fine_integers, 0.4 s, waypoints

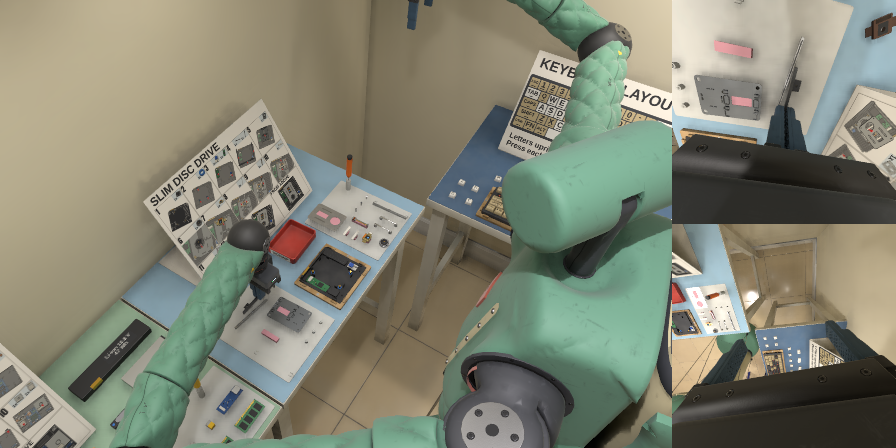R 543 -717 1226, 0 0 -100, 0 -100 0, 110. L 639 -18 847, 0 0 -100, 99 -15 0, 2. Camera 173 535 1978, 27 -57 -78, -90 -44 0
54327,-71749,122597,-31409,10,19,11000,63940,-1845,84671,23833,20386,-14,250

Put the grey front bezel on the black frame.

54355,-71770,122565,-31407,-3,20,11000,50925,-11694,84793,23572,20643,22,317
